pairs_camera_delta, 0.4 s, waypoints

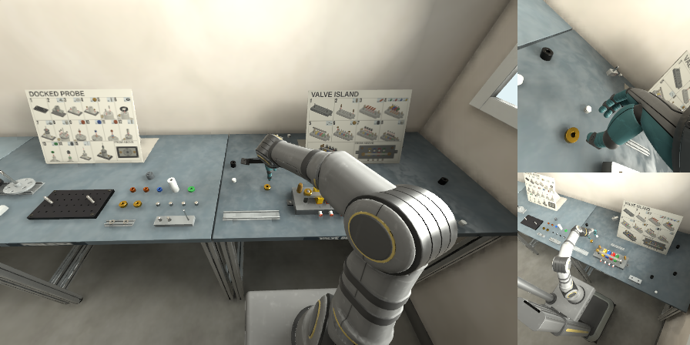R 46 2 690, 0 71 70, 24 -68 69, 39, tips 13 13 104, 18 65 105, 4 65 105. Base. Camera 552, 0 -72 -69

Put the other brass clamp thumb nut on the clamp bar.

position x=-18 y=+20 z=-3 rotation rx=-0.1 ry=-0.1 rz=-0.1 grip=+1 thumb thumb_x=+0 thumb_y=+0 thumb_z=+0 index index_x=+0 index_y=+0 index_z=+0 middle middle_x=+0 middle_y=+0 middle_z=+0 | base forward=+0 left=-1 turn_left=+0.0
